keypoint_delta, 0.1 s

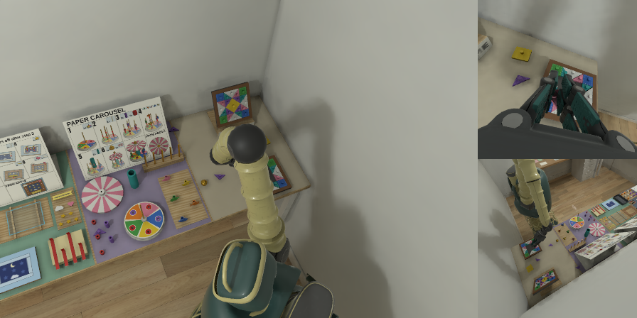R 212 1524 921, 68 65 34, 45 -1 -89, 10. Base. Camera 2452, 8 85 51, 100 -10 0

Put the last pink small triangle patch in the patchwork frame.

R541518527514499478501499495 B500500500
